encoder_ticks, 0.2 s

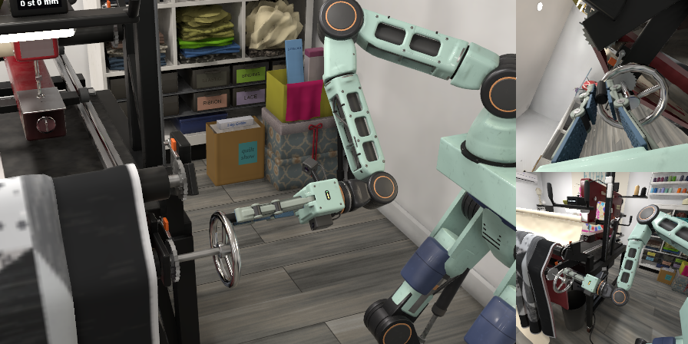R joints 41 70 37 134 -22 -93 4, 596 2 922, 100 1 1, 1 -73 -68, 17. Torso joints 330. Camera 1012 1067 1597, -34 -82 -45, -93 38 2
2514,2847,2472,3572,1796,984,2091,17,330

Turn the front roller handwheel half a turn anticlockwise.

2470,2834,2448,3572,1824,963,2008,0,330
